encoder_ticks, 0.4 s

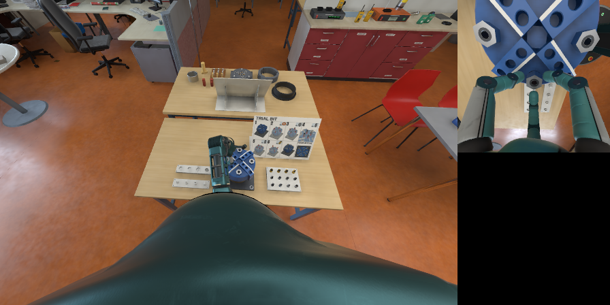R joints -1 16 90 -24 -74 -143, 526 -34 205, 0 0 -100, -81 58 0, 38, tips 0 -28 152, 24 14 153, -24 14 153. Torso joints 841. Camera 98 -7 961, 53 -5 -85, -9 -100 0
2035,2231,3071,1778,1210,418,38,0,-28,152,24,14,153,-24,14,153,841

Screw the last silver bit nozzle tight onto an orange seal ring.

2070,2212,3094,1921,1274,195,39,0,-28,152,24,14,153,-24,14,153,841
